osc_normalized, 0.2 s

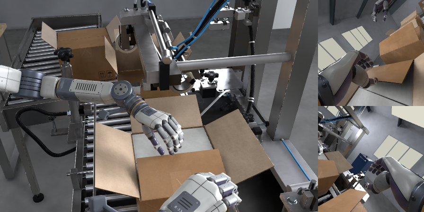R 564 -373 432, 61 20 -77, 73 25 64, 40, tips 15 19 125, 21 74 125, 4 75 125, -12 75 122, -27 77 109. L 634 -62 278, 20 -58 -79, -24 75 -61, 42, tips 14 -17 125, 21 -74 125, 4 -74 125, -12 -75 122, -28 -77 109. Base. Camera 323 -674 904, 35 75 -57, 90 -43 -1

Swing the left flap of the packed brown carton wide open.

[0.000, 0.000, 0.000, 0.000, 0.000, 0.000, 0.17, 0.000, 0.000, 0.000, 0.000, 0.000, 0.000, 0.000, 0.000, 0.000, 0.000, 0.000, 0.000, 0.000, 0.000, 0.000, 0.020, 0.062, 0.024, 0.000, 0.000, 0.000, 0.24, 0.007, -0.006, 0.000, 0.000, 0.000, 0.000, 0.000, 0.000, 0.000, 0.000, 0.000, 0.000, 0.000, 0.000, 0.000, 0.000, 0.000, 0.000]
